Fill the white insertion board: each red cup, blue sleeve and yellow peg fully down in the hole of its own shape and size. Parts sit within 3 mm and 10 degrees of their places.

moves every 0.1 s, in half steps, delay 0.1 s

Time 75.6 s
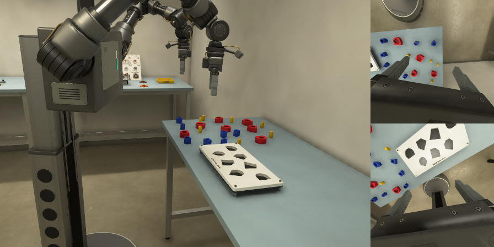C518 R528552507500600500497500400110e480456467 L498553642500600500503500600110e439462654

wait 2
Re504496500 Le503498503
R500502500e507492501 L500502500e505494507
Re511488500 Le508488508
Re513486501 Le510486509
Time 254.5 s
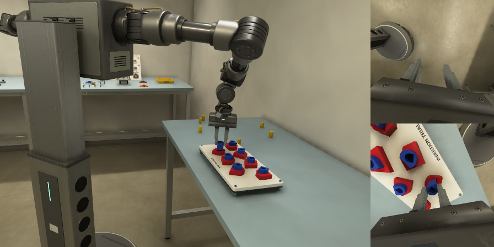C518 R542609518500600500401500512026e550502471 L325592649500600500488500599056e274500627

R501508502
R500510500
R500510500
R500510500
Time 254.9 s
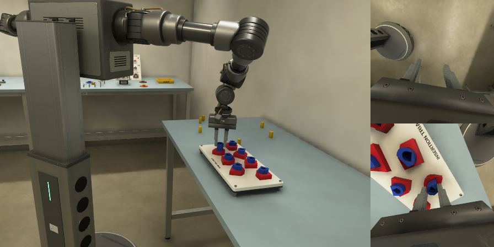C518 R542611519500600500401500512026e550503472 L325592649500600500488500599056e274500627

R500510500
R500510500
R500510500
R500508500
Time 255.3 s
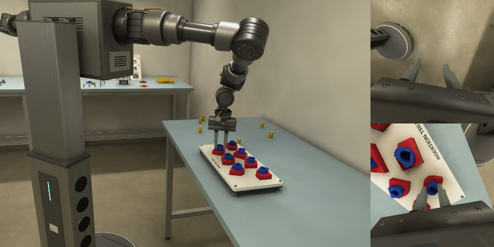C518 R542614519500600500401500512026e551503474 L325592649500600500488500599056e274500627

R500506500
hold
hold
R500502500500500500510
hold
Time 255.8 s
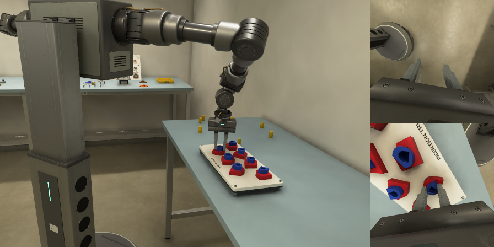C518 R542615519500600500401500512026e551503474 L325592649500600500488500599056e274500627

hold
hold
R500498500
R500484500
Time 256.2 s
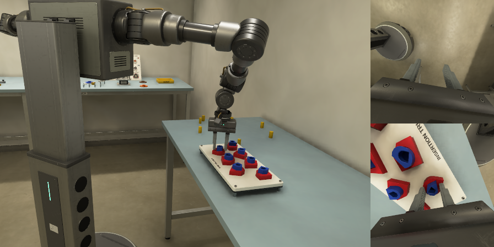C518 R542615519500600500401500512036e551503474 L325592649500600500488500599056e274500627

R499470503
R497464514500504500500
R493468535500510500507
R488480570498518501500
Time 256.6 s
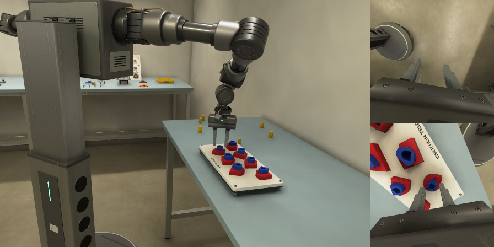C518 R541609521500600500401500514036e551502473 L325592649500600500488500599056e274500627

R482492601498524501500
R480502617500528500500e529516620
R477508620500530500500
R477510620500532500500
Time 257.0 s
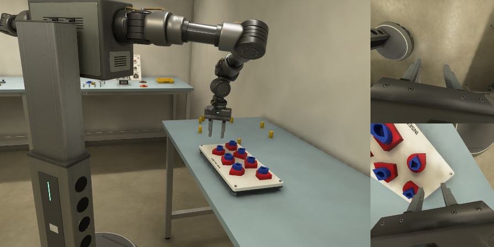C518 R538608541500600500405500531043e557505497 L325593649499600500488500599056e274501627

R477508620500532500500
R477508620500530500500
R479508620500530500500
R479508620500530500500
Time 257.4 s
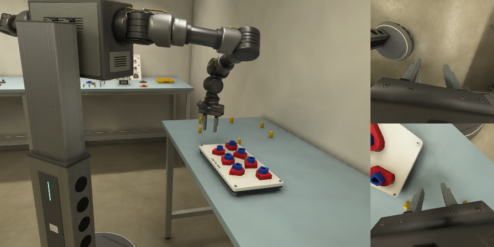C518 R533610567500600499414500552043e555509524 L325592649500600500488500599056e274501627

R478508618502530499500
R477508611502528499500
R480510602500526500500e463508594
R484512587500522500500
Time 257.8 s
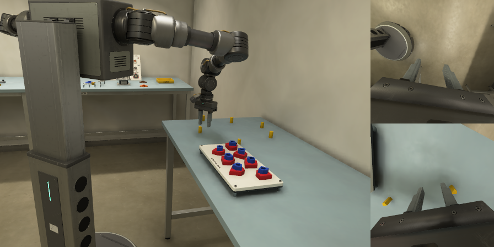C518 R528612591500600500427500569043e548512545 L325592649500600500488500599056e274501627

R489514567502518499500
R493516544502512499500
R497516525502506499500
R498512510
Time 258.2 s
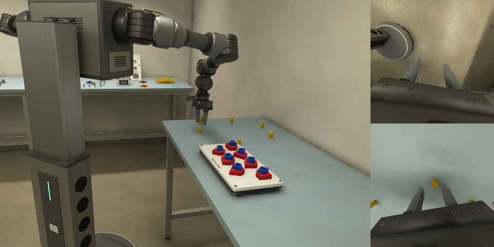C518 R526615604500600500436500577043e543515555 L325593649500600500488500599056e274501627

hold
R500500500
hold
hold
R500516500500502500488
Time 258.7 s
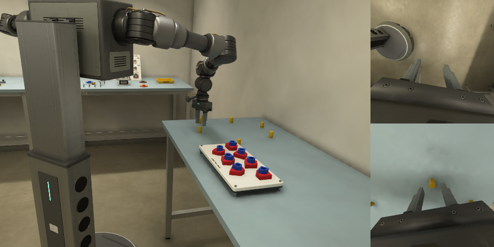C518 R526616604500600500436500577043e543515555 L325592649500600500488500599056e274501627

R500530500
R500536500
R500528500
R499518498
